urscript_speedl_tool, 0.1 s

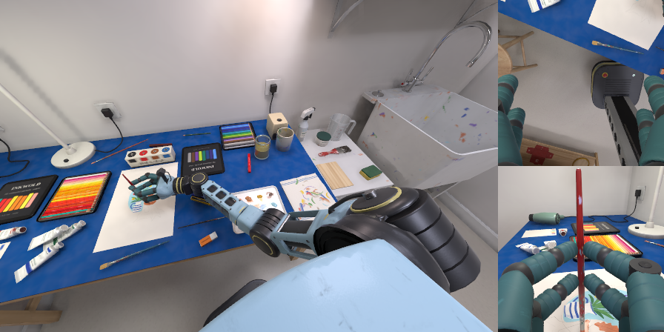R -393 495 327, -100 0 -8, -8 0 100, 3, tips 19 -10 131, 19 10 131, -19 10 131, -19 -10 131. L -502 209 78, 0 100 0, 83 0 56, 112, tips 19 66 131, 19 -66 131, -19 -66 131, -19 66 131. Base. Head -34 49. Camera 613, 0 75 66, 100 0 0

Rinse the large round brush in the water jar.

speedl(in_tool([-0.006, -0.003, 0.009, 0.00, 0.00, 0.00]), a=5) # right
rq_move(255) # right
set_thumb([0.000, 0.000, 0.000]) # right
set_index([0.000, 0.000, 0.000]) # right
set_middle([0.000, 0.000, 0.000]) # right
set_ring([0.000, 0.000, 0.000]) # right
speedl(in_tool([0.000, 0.000, 0.000, 0.00, 0.00, 0.00]), a=5) # left
rq_move(0) # left
set_thumb([0.000, 0.000, 0.000]) # left
set_index([0.000, 0.000, 0.000]) # left
set_middle([0.000, 0.000, 0.000]) # left
set_ring([0.000, 0.000, 0.000]) # left
set_base([0.000, 0.000, 0.00])
set_head([0.00, 0.00])
